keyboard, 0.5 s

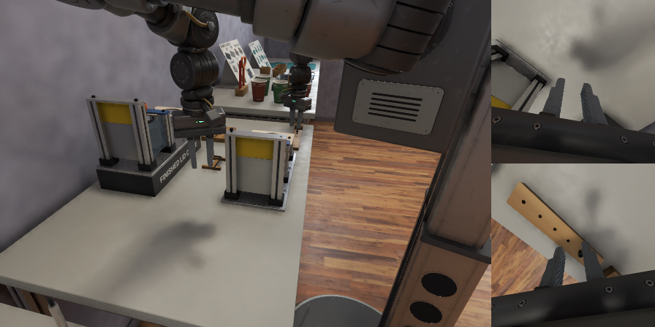R 217 433 1170, 0 100 -1, -69 0 73, 26. L -100 312 592, 0 100 0, -97 0 -25, 26. Base. Camera 1301, 0 47 88, 100 -1 0

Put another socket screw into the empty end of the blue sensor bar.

R> d14 f8 w20 e6
